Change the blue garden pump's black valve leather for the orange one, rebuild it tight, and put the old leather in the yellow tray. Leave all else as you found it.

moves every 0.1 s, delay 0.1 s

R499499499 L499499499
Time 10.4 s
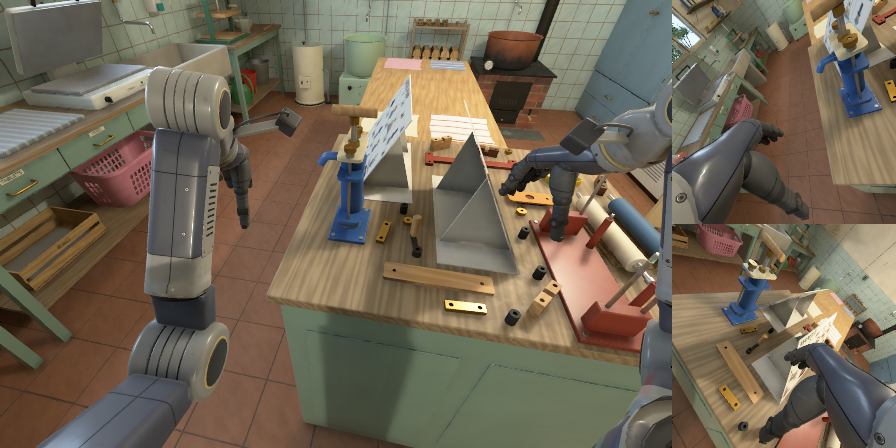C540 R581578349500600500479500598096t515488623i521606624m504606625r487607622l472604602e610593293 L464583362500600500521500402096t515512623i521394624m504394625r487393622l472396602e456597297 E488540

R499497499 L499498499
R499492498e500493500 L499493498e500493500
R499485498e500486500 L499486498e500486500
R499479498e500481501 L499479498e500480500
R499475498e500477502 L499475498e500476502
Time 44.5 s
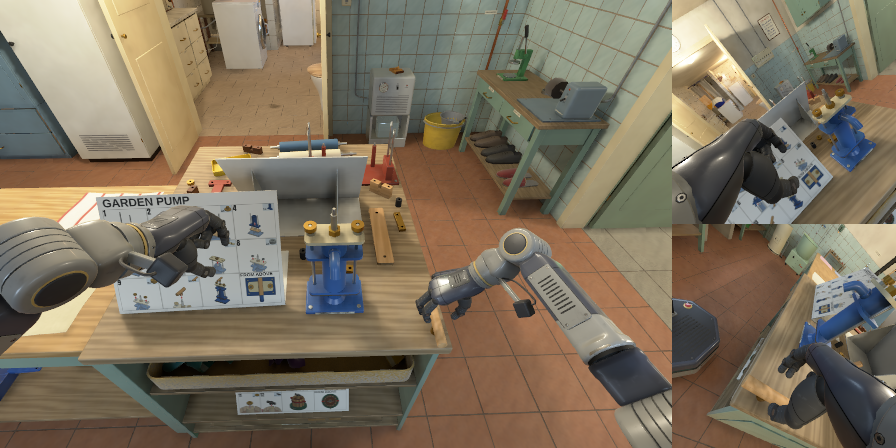C542 R564659346502600501400502501047t515516625i524577626m506578626r490540565l479539559e606611274 L455598335518595526477529407024t515481624i515426625m507457575r490460566l478461559e383589253 E500543

R494451505500505500500e508483510
R494454505500510501500e506486506
R496467502500514501500
R497480501500516500500
R498488500500517500500
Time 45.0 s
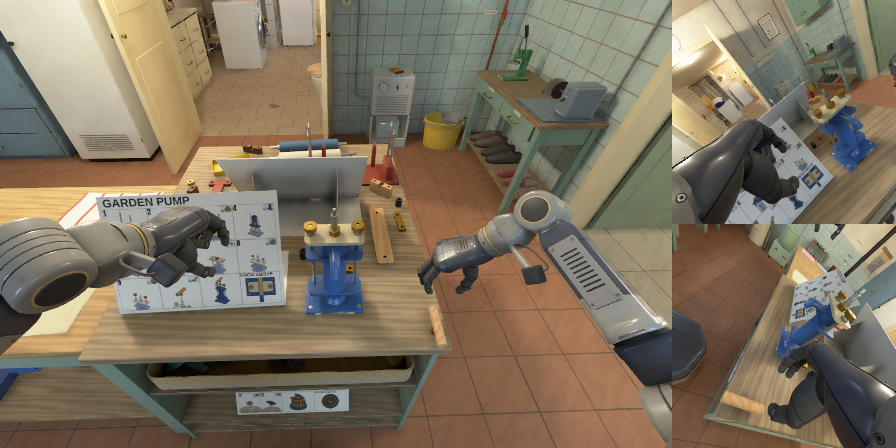C543 R561637348502600501401502517047t515516625i524577626m506578626r490540566l479539559e611603277 L455598335518595526477529407024t515481624i515426625m507457575r490460566l478461559e383589253 E500543

R498489500500518501500
R498489500500518501500
R499489500500518500500
R499489500500517500500e505499494
R498489500501517500500
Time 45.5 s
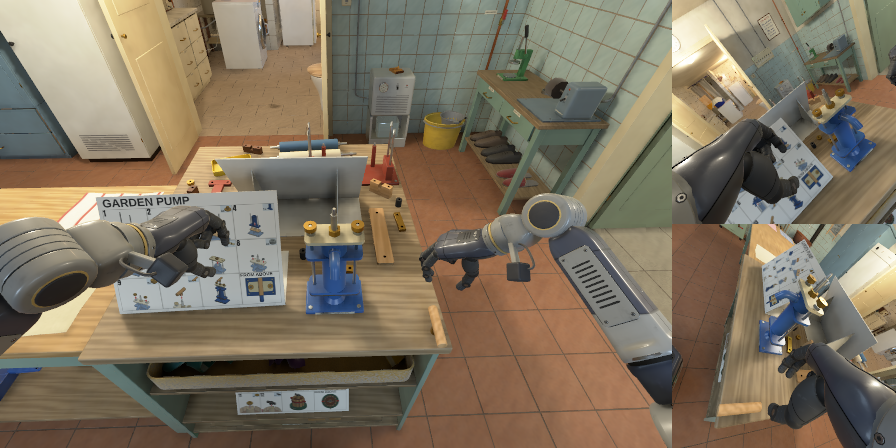C542 R560631349501600500413501548047t515516625i524577626m506578626r490540566l479539559e612605272 L455598335518595526477529407024t515481624i515426625m507457575r490460566l478461559e383589253 E500543

R498489500501518500500
R497489500500518500500
R498488500500518500500
R498488500500517500500
R499488501500517500500
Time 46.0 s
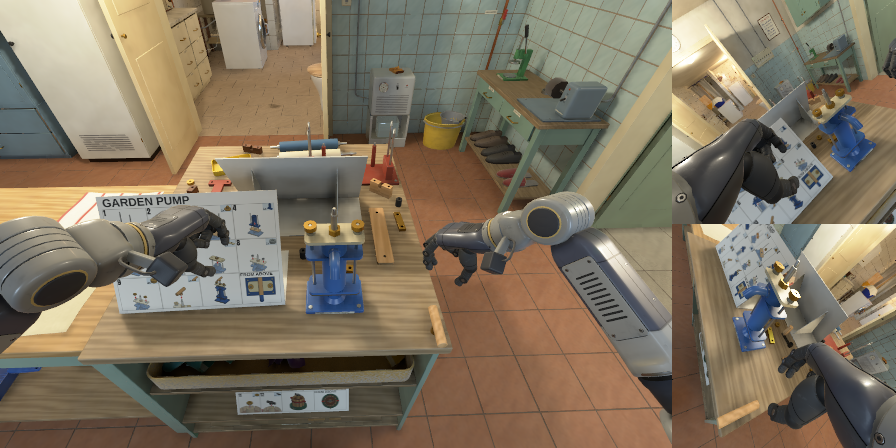C542 R559625349501600500433501575047t515516625i524577626m506578626r490540566l479539559e613605271 L455598335518595526477529407024t515481624i515426625m507457575r490460566l478461559e383589253 E500543

R499489501500518500500
R498490500500518500500e501495505
R498490500500518500500e501494506
R498490500501517500500
R498489501501517500500
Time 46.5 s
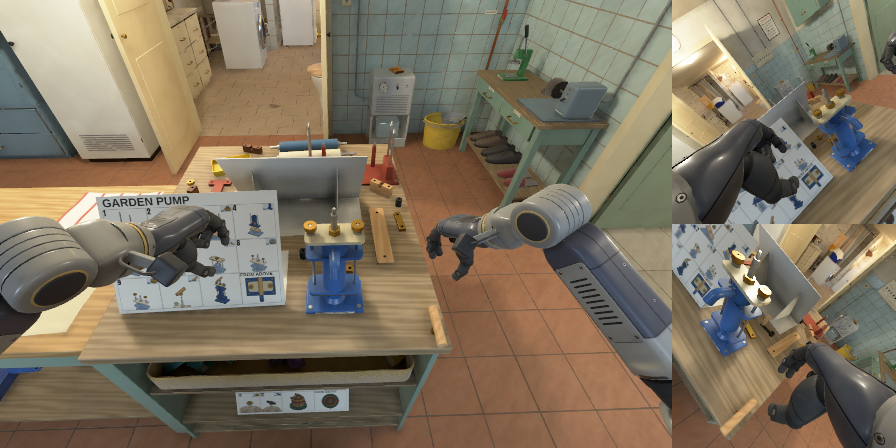C542 R558620350501600500462501592047t515516625i524577626m506578626r490540566l479539559e614603273 L455598335518595526477529407024t515481624i515426625m507457575r490460566l478461559e383589253 E500543

R499489501500518500500
R499488501500518500500
R499488500500517500500
R498489500500517500500
R498490500500518500500e495490517
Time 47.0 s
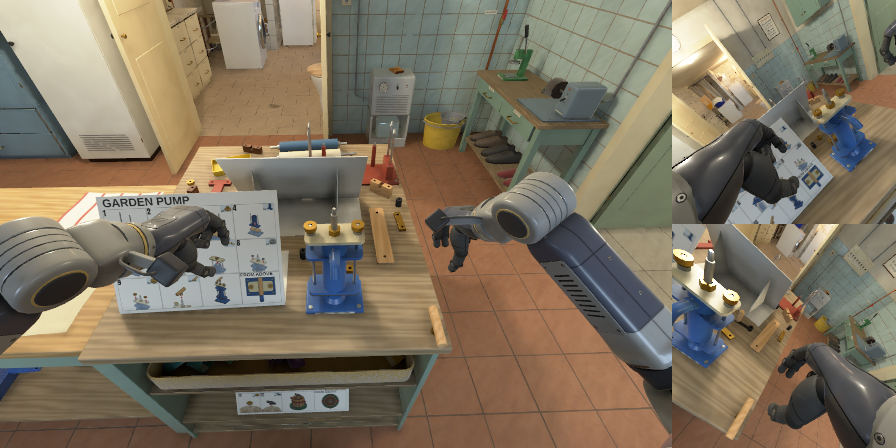C543 R557614351501600500494500600047t515516625i524577626m506578626r490540566l479539559e612600279 L455598335518595526477529407024t515481624i515426625m507457575r490460566l478461559e383589253 E500543

R498489501500518500500e494488518
R498488501500518500500e492489519
R498488501500517500500e490490519
R498489500500517500500e489490519
R497489501500517500500e488487520
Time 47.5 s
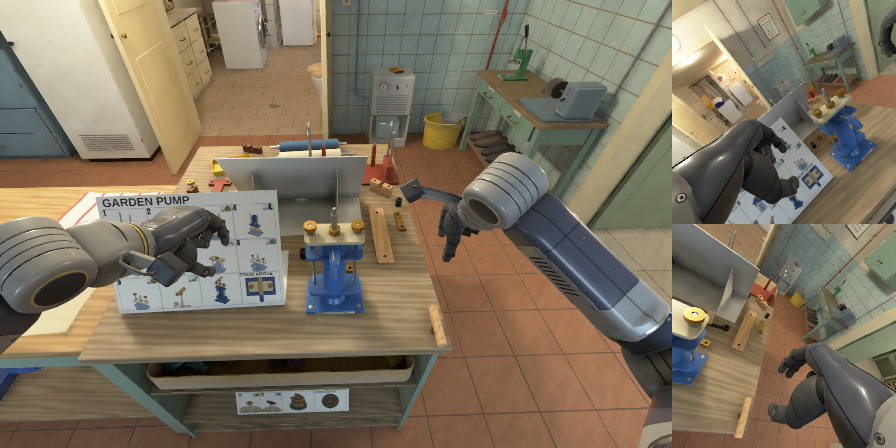C543 R556608352500600500527500596047t515516625i524577626m506578626r490540566l479539559e608595288 L455598335518595526477529407024t515481624i515426625m507457575r490460566l478461559e383589253 E500543

R488488506500517500500e486477525
R477489512500515500500e483466530
R464495517500509500500e476462532
R456500520e469469530
R454501520500501500500e464480526
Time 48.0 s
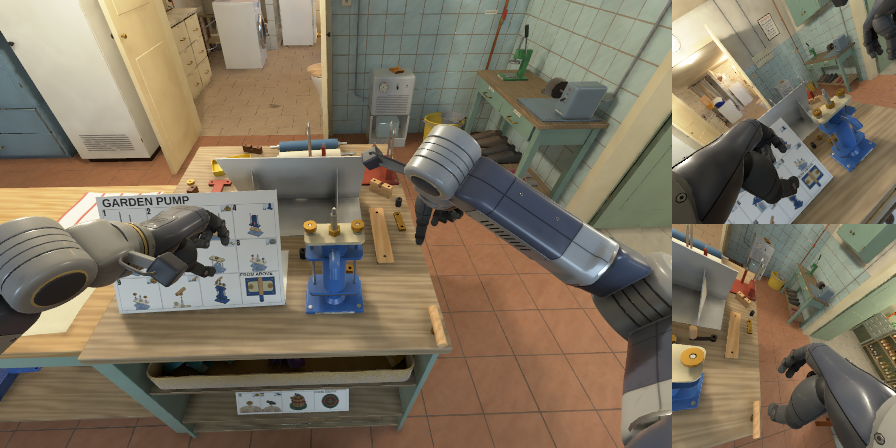C543 R544604358500600499550500587047t515516625i524577626m506578626r490540566l479539559e599581302 L455598335518595526477529407024t515481624i515426625m507457575r490460566l478461559e383589253 E500543

R456502517e460491522
R459502515e463494517
R462500515e464493514
R470499511
R480500506
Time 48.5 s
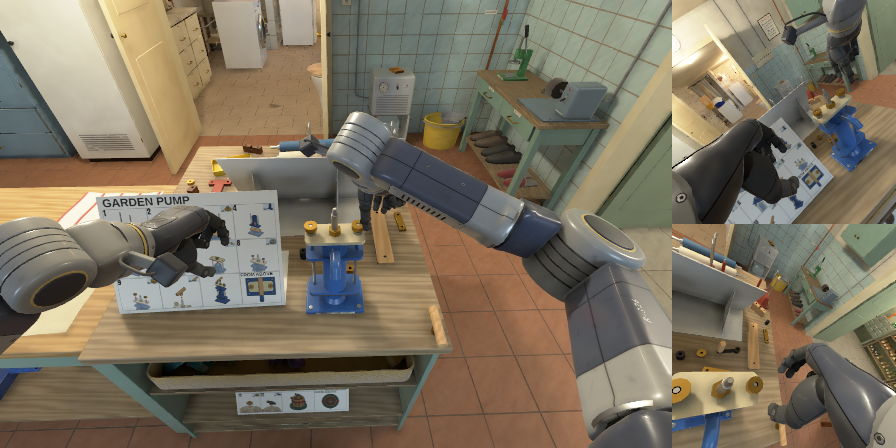C543 R523605367500600499551501586047t515516625i524577626m506578626r490540566l479539559e579574313 L455598335518595526477529407024t515481624i515426625m507457575r490460566l478461559e383589253 E500543

R490500503
hold
hold
hold
hold
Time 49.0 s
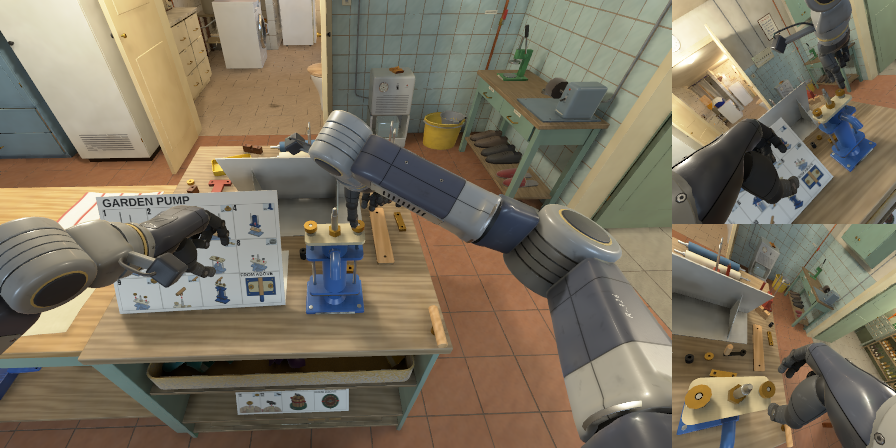C543 R517605369500600499550500586047t515516625i524577626m506578626r490540566l479539559e573574315 L455598335518595526477529407024t515481624i515426625m507457575r490460566l478461559e383589253 E500543

hold
R500506499t500503500i500498500m500498500
R499513500t501509499i500496499m500495499r500500498l500500499
R499515499t500504499i500498499m500498499r500500499l501500500
R499514498501499500500t500499500i500501500r499500500
R499513498t500497500i500502500r500500501l500500501
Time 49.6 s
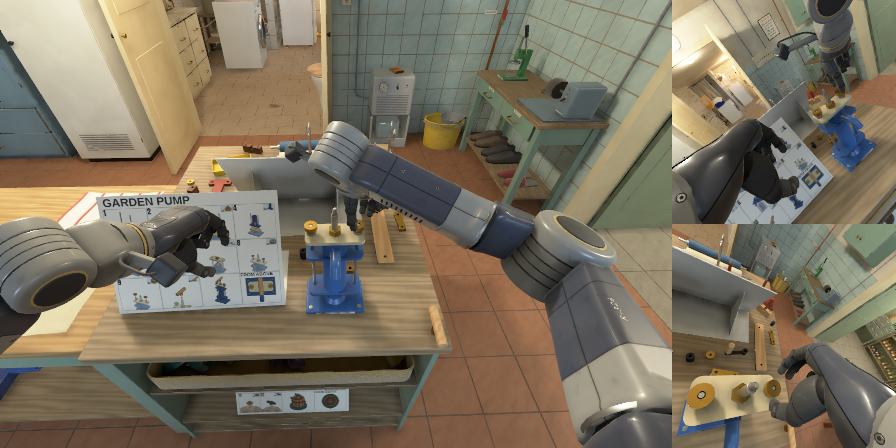C543 R516609369500600499550501586037t515522624i524574625m506574625r490540565l479539559e573576314 L455598335518595526477529407024t515481624i515426625m507457575r490460566l478461559e383589253 E500543

R500512499i500501501
R501507499t500499500
hold
hold
Rt500504501i500495500m500497501
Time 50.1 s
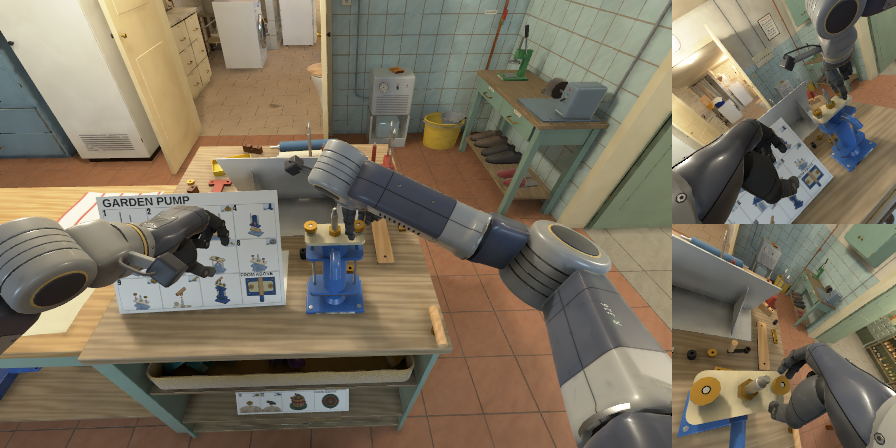C543 R516614369500600500550500587042t515519624i524576626m506575625r490540566l478539560e573579314 L455598335518595526477529407024t515481624i515426625m507457575r490460566l478461559e383589253 E500543

Rt500505500i500494499m500496500
Ri500494499m500496500
Rt500505500i500494500m500495500
Rt500504500m500496500
Rt500504500i500496500m500496500
